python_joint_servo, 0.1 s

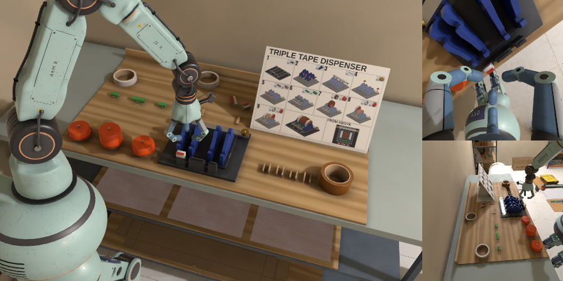R joints 46 17 122 9 36 105, 268 -288 151, 0 -1 -100, -93 -37 0, 37, tips 0 -27 132, 23 13 133, -23 13 132. Torso joints 280. Base. Camera -607 -632 1035, 69 21 -69, 32 -95 3
arm.servo_j([0.801, 0.291, 2.127, 0.159, 0.632, 1.834])
arm.gripper.move(0.037)
arm.move_thumb(0.000, -0.027, 0.132)
arm.move_index(0.023, 0.013, 0.133)
arm.move_middle(-0.023, 0.013, 0.132)
torso.move(0.280)
base.move(0.000, 0.000, 0.000)

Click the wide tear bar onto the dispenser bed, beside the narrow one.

arm.servo_j([0.803, 0.294, 2.124, 0.160, 0.633, 1.832])
arm.move_thumb(0.000, -0.026, 0.132)
base.move(0.000, -0.014, 0.000)
